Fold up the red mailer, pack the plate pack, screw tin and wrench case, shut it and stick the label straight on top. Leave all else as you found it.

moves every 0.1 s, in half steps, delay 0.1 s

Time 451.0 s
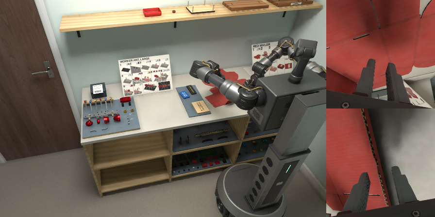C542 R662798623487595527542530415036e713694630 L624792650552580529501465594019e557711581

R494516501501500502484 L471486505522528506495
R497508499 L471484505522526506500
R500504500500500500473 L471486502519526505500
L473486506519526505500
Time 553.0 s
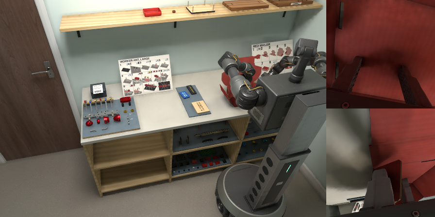C542 R701803654436572472540500408000e779720628 L655810621500600500597500524060e608707601

R488496475500514500500
R486498478499514498500
R483496482499518498500
R481494486501520497500
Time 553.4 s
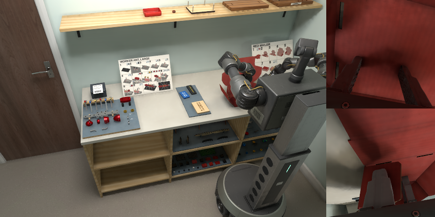C542 R699802649434573479530500405000e785720625 L655810621500600500597500524060e608707601

R479494487501522497500
R477494487501522497500
R476498490499522498500
R475498491499522498500
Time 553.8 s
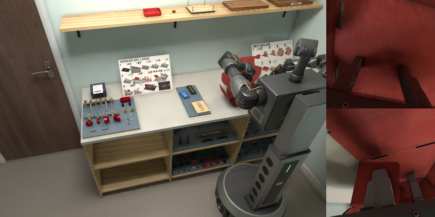C542 R695800646434574490514500401000e789721623 L655810621500600500597500524060e608707601

R472498495501522497500
R470498499500522496500
R469500501500522496500
R470502503500522496500
